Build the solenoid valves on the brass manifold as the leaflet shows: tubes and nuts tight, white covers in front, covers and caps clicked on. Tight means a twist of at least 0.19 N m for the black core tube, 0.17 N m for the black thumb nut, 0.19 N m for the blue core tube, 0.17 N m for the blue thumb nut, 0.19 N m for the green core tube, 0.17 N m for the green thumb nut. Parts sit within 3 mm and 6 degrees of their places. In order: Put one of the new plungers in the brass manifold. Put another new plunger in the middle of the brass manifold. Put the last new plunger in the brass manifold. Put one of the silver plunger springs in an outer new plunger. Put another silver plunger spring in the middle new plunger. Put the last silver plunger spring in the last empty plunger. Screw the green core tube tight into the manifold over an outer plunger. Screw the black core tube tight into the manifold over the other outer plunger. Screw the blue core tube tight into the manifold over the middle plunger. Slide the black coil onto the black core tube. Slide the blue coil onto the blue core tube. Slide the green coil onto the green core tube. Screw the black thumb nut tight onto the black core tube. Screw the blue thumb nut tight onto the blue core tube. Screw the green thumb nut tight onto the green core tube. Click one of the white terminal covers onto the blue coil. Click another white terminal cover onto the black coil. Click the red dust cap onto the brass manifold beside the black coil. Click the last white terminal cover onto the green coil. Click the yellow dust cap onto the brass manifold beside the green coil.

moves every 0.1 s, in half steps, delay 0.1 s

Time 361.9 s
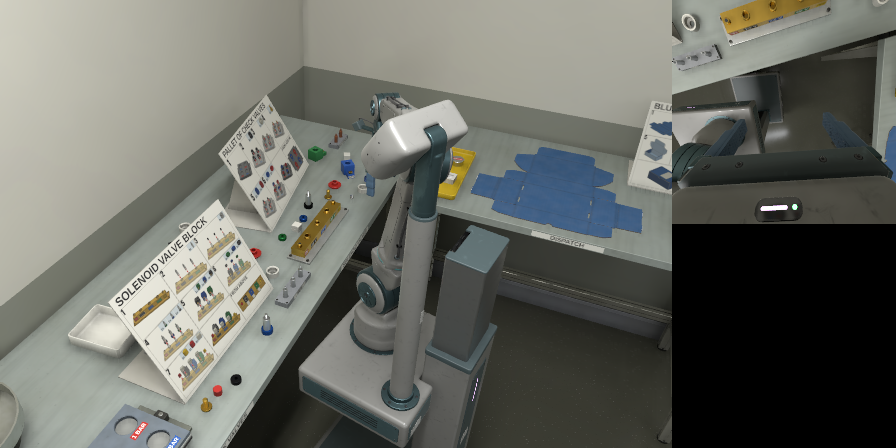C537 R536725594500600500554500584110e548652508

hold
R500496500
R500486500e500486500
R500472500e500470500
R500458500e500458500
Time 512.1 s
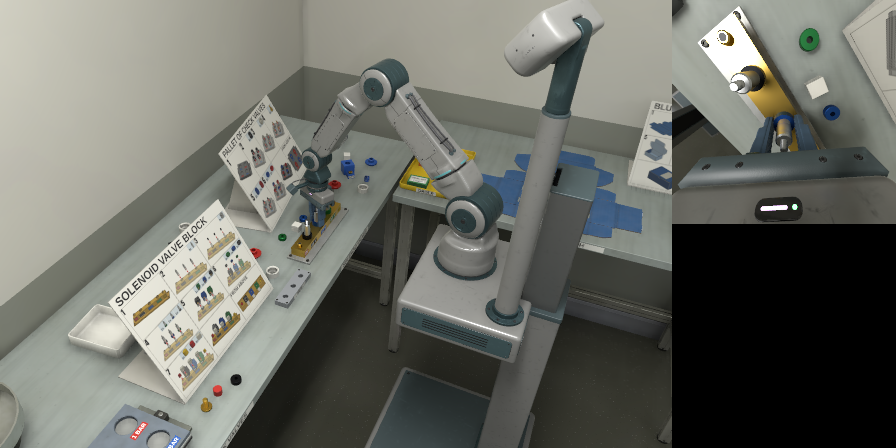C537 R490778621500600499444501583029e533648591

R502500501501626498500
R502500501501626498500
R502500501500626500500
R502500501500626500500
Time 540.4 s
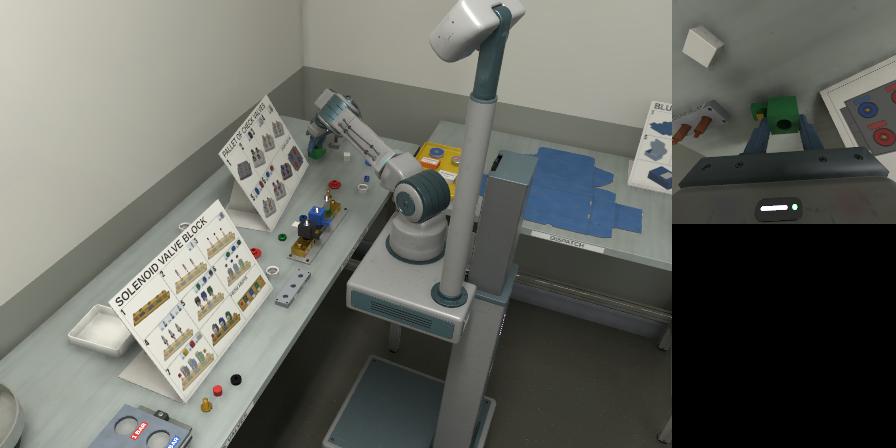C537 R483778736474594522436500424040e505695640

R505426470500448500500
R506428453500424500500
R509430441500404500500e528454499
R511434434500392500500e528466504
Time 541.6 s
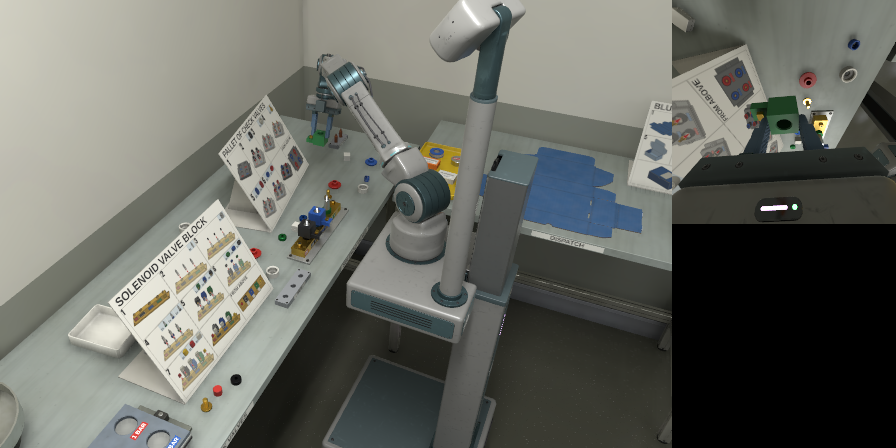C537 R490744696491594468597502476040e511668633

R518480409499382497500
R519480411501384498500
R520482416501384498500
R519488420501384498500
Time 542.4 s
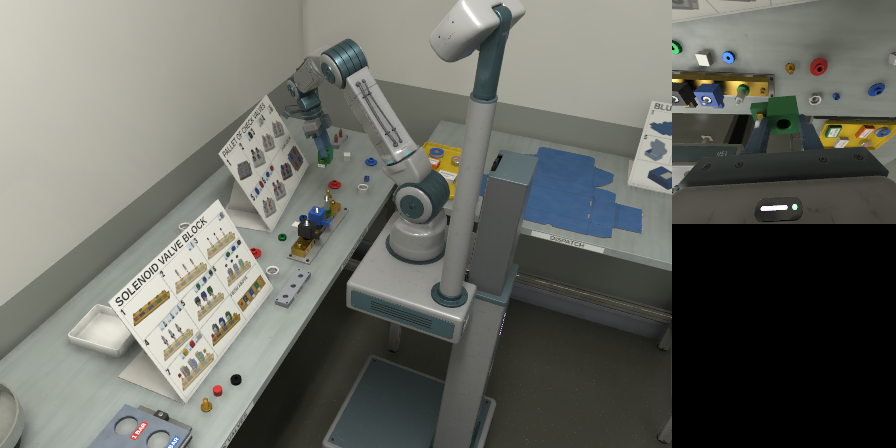C537 R497742663534594494516500599040e508641601

R503538427500384500500
R499538425500386500500
R499536427500394500500
R498534435500402500500
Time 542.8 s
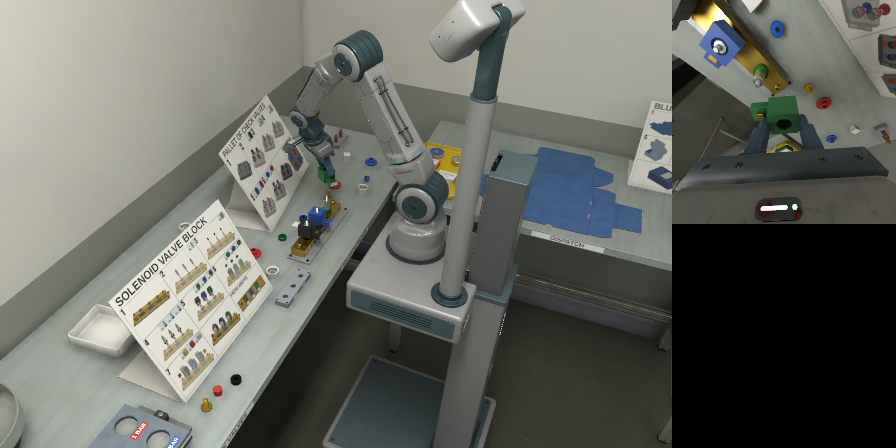C537 R497750648527594521439500579040e516631588

R497526450500424500500
R498516463498448499500
R500506481498474499500
R500502494
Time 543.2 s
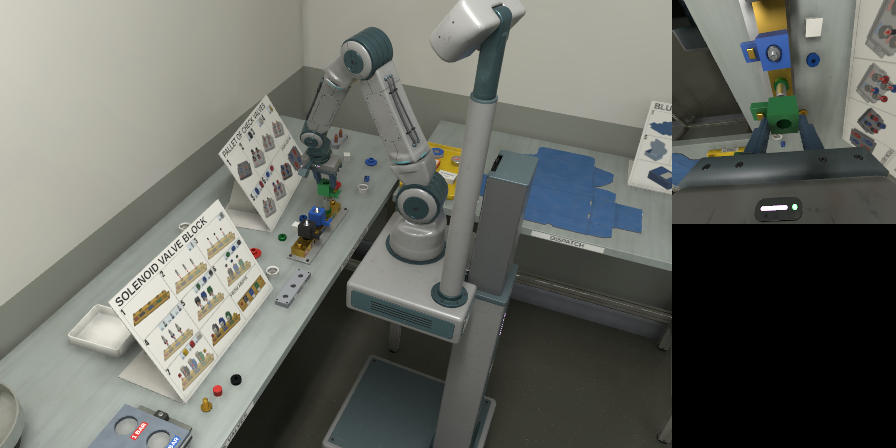C537 R497755638514594531409501541040e521627582

hold
hold
hold
R503502503
R502508505
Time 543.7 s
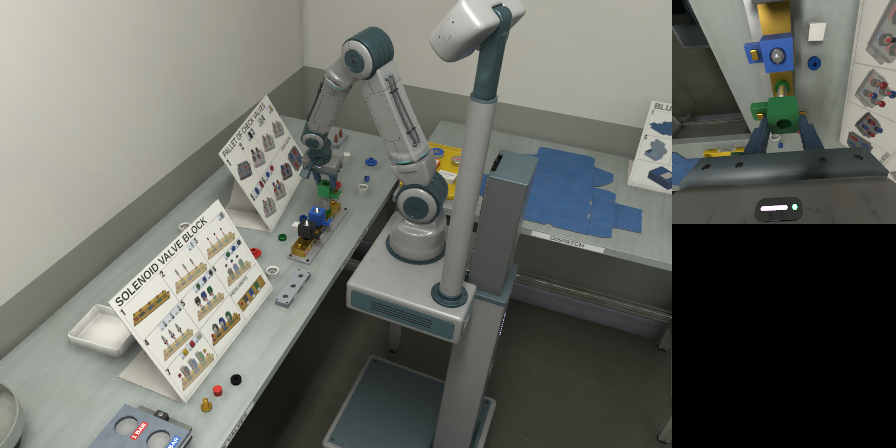C537 R497755638514594531408501540040e521627582

R502516505
R501520503
R500522500
R501522498
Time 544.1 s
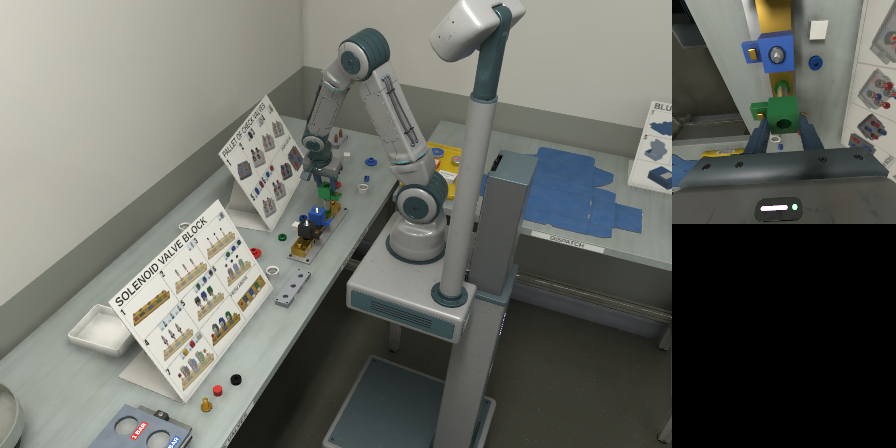C537 R497758639514594531408501540040e518628583

R500524500
R500526500
R500528500
R500528500
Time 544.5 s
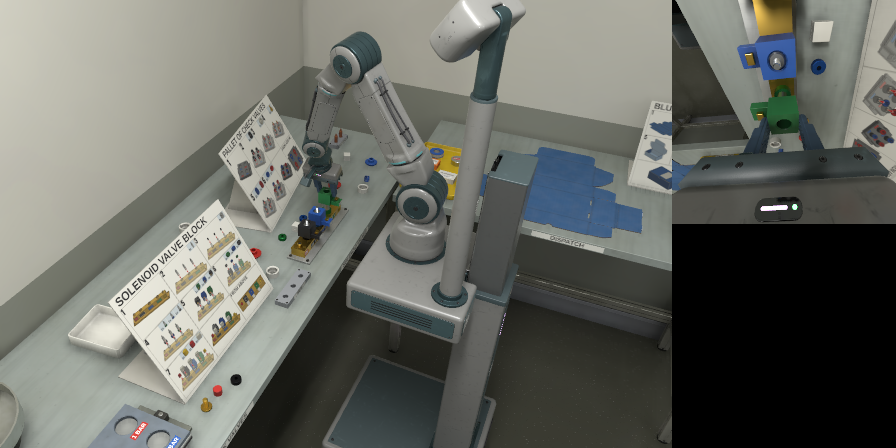C537 R497763639514594531408501540040e514631584

R500526500
R500520500
R500512500
R500508500
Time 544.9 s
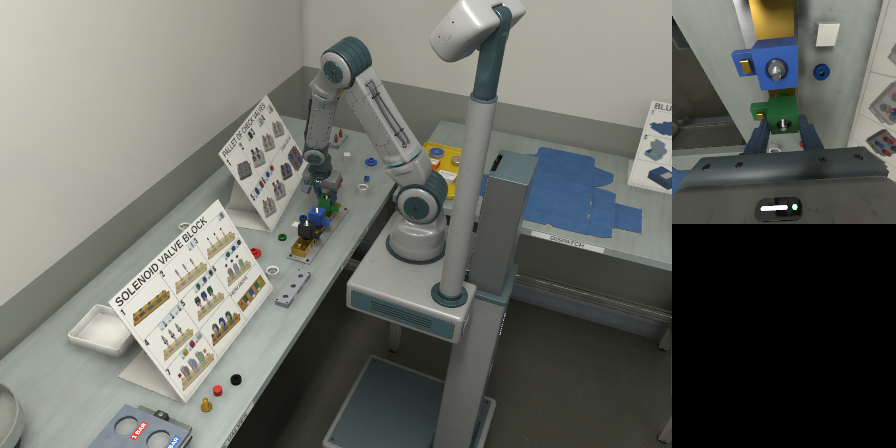C537 R497768639514594531408501540040e508634586

hold
hold
hold
R500500500500500500514
hold
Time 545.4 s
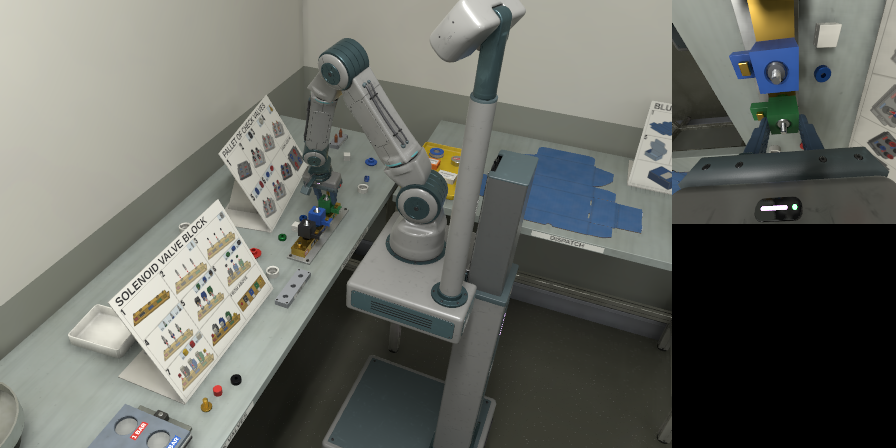C537 R497769639514594531408501540040e507635586

hold
hold
R502492501
R503480499
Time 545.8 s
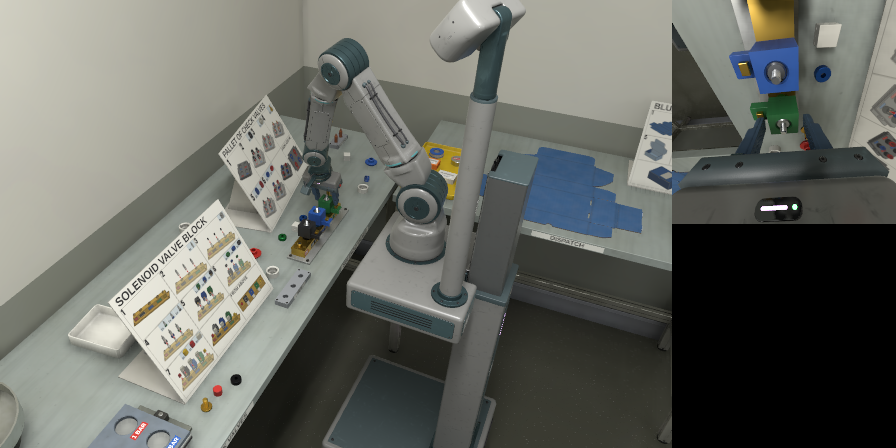C537 R497769639514594531408501540054e507635586

R498466489
R490458469499500502500
R477456441497500501484
R467464409495500502500
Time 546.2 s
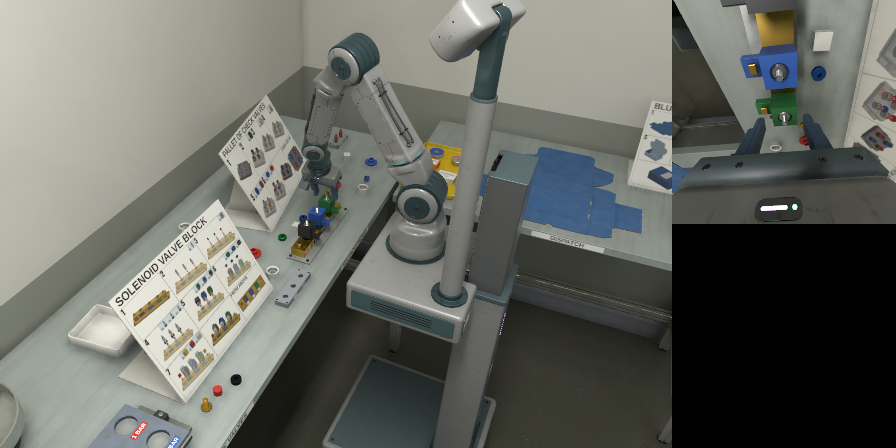C537 R496762635513594531408500540054e513631583

R457472384493500502500
R453480366492500504500
R451484359492500504500
R452488357490500503500
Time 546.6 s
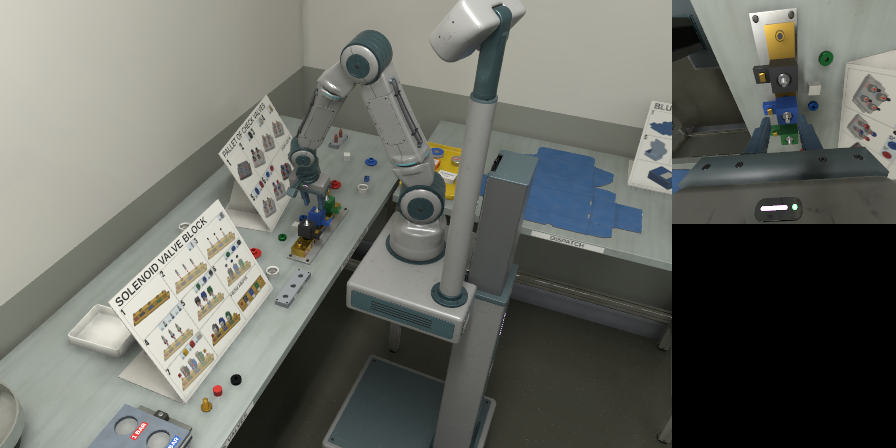C537 R487757611511596527408500540038e520626573

R454494358490500503500
R456500358490500503500
R458506359490500503500
R458510359490500503500
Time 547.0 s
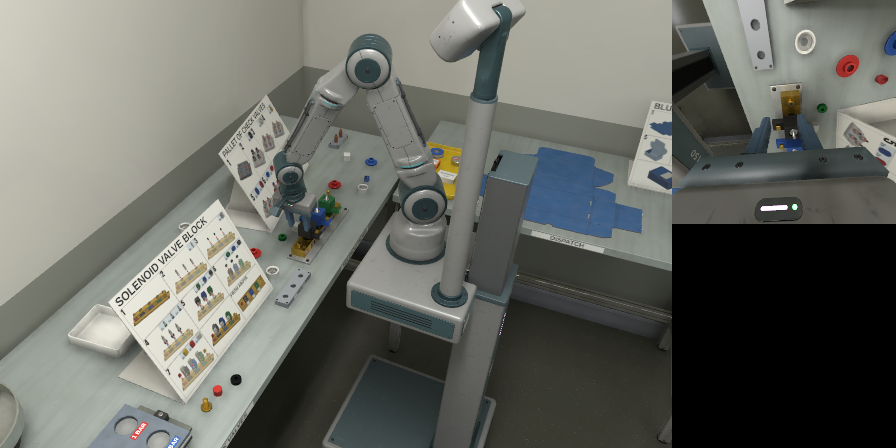C537 R478755582509597521408500540038e521625564

R459514360490500503500
R462516359490500503500e472520449
R463516357490500503500
R461518354492500504500
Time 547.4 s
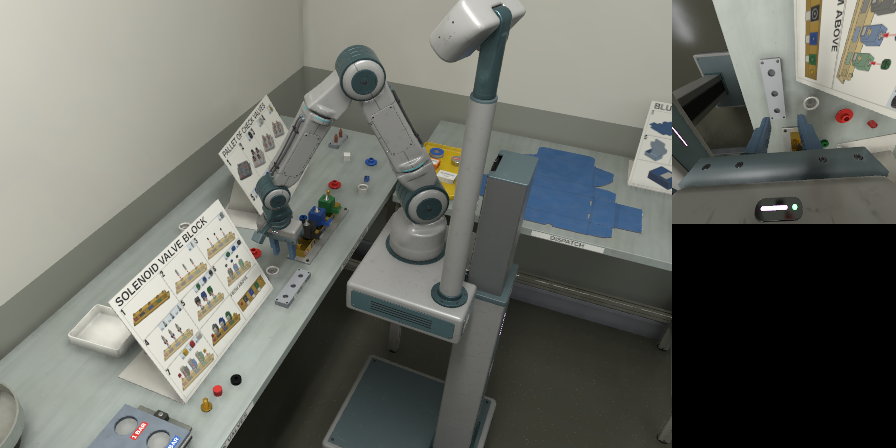C537 R470758553507598516408500539038e516628555

R461520356492500504500
R459524360490500505500
R459530362490500505500
R458536364490500505500
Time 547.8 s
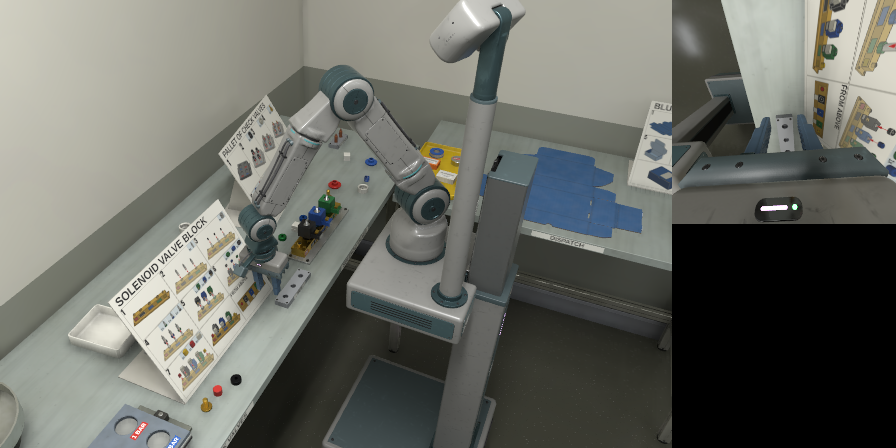C537 R461762524505599510408500540038e509634543

R458540364490500503500
R459542366490500503500
R462542371492500505500
R464542376492500505500
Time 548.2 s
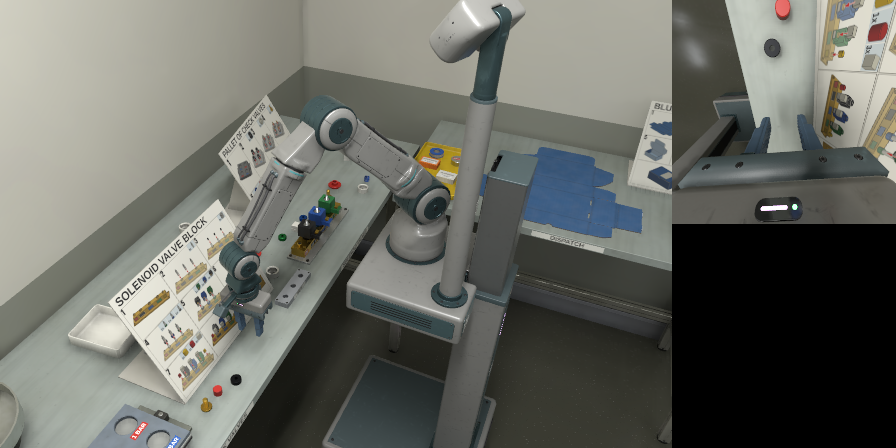C537 R453771496503600504408501540038e500645531

R470536395492500504500e481558442
R477526423
R484514456497500503500
R491506484
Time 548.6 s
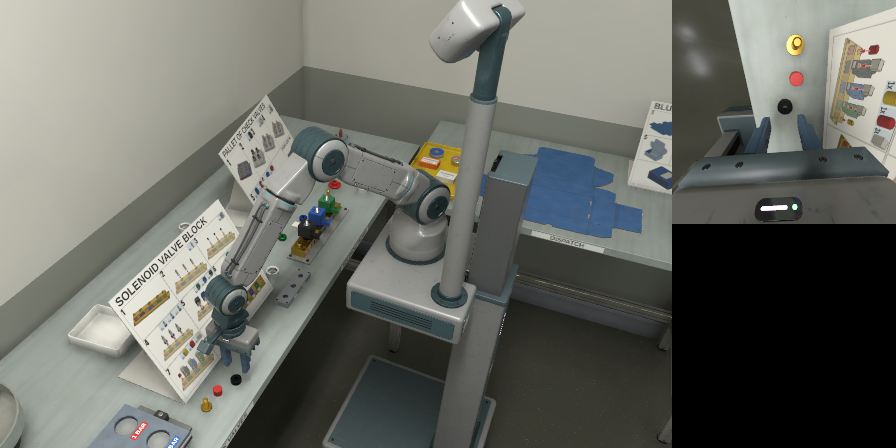C537 R448777476501600501408501540038e495657519

R496502499
hold
hold
R501516504
R500532506
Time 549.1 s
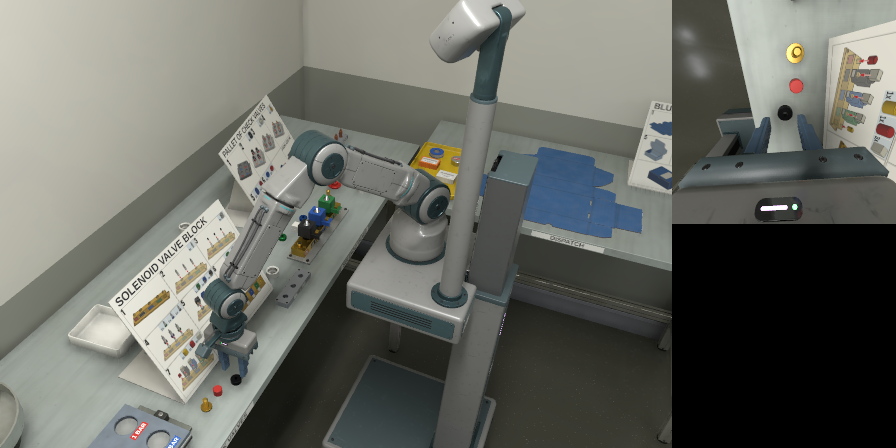C537 R447778475500600500408500540038e495659518

R498542506
R499538504
R499528502
R500516500
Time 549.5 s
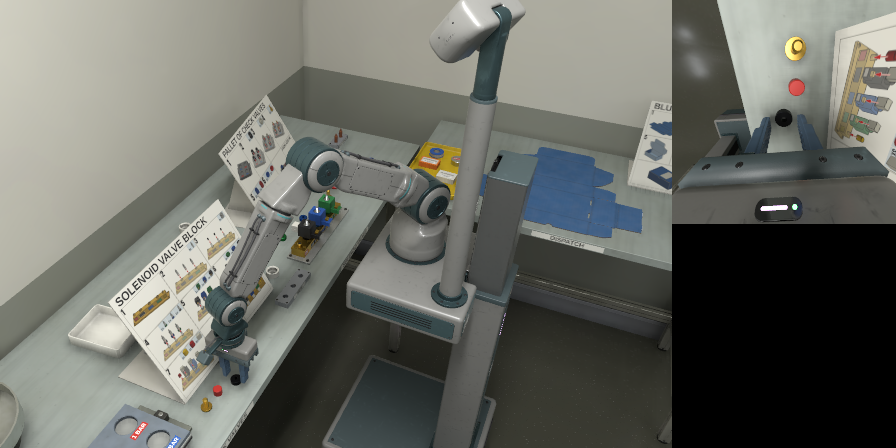C537 R447785476500600500408500539038e492663516

hold
hold
R500498500498500499475
hold
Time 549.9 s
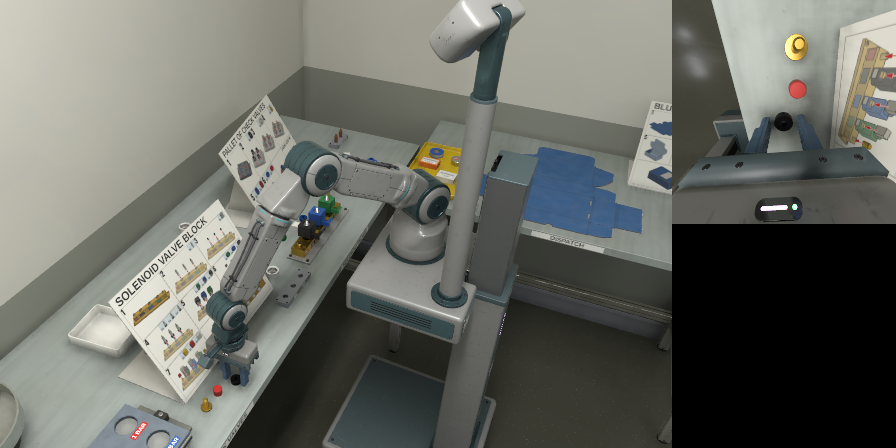C537 R447787476500600500408500540038e492664516

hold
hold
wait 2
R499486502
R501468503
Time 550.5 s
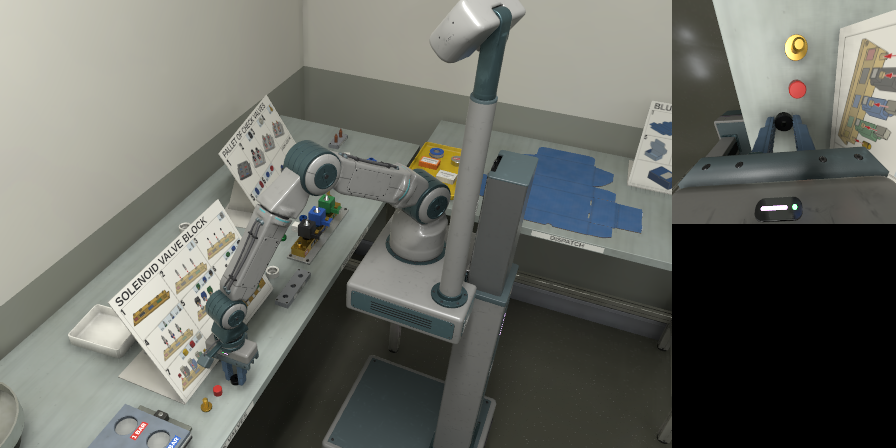C537 R447787476501600500408501540025e492664516

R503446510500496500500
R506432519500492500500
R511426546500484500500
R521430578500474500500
